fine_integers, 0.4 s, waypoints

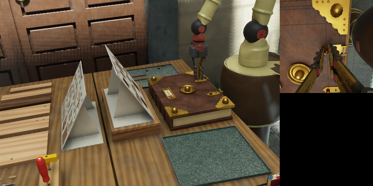R 351 -73 979, 0 0 -100, -98 21 0, 11. Base. Camera 1263 1250 1720, -34 -82 -46, -91 42 -7
35129,-7256,97924,19731,-24435,10,1102,0,0,0

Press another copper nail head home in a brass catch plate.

35229,-7276,97442,19745,-24416,25,32,-7,4,2
